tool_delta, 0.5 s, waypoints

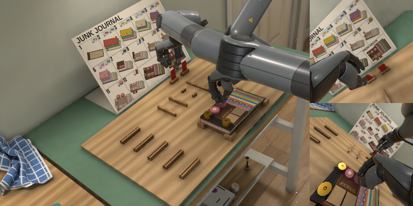R 111 703 897, -1 100 0, -72 -1 69, 0, tips 17 41 122, 24 56 124, 6 55 123, -13 40 65. L -35 690 1117, 0 100 0, 74 0 -68, 23, tips 17 -27 123, 25 -67 125, 6 -67 125, -13 -40 67. Base. Camera 1581, -9 61 79, 99 14 0

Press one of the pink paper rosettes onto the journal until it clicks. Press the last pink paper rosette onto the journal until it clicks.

R500500500500500500501t500496502i500500501m500501502r500500502 L500500500500500500499t500500500i500500500m500500500r500500501 B500500500
